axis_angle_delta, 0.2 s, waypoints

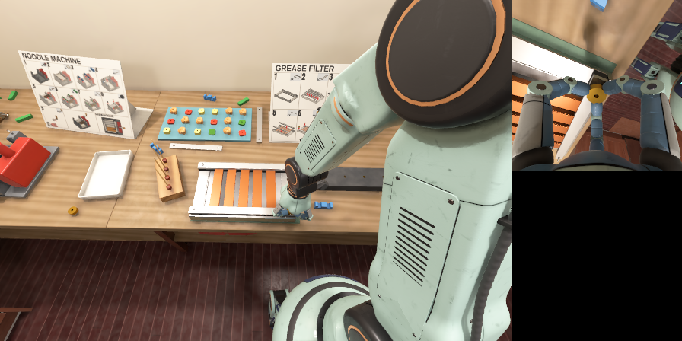R 296 98 46, 0 0 -100, -99 13 0, 21, tips 0 -19 131, 17 8 132, -16 9 131. Base. Head 0 57. Camera 37 210 696, 54 0 -84, 0 -100 0

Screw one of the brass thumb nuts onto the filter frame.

position: 0.2 0.1 -0.1; rotation: 0.00 0.00 -1.00 26.9; gripper: 0.7; thumb: 0.0 0.7 -0.4; index: -0.7 -0.6 -0.5; middle: 0.6 -0.7 -0.4
base: 0.0 0.0 0.0
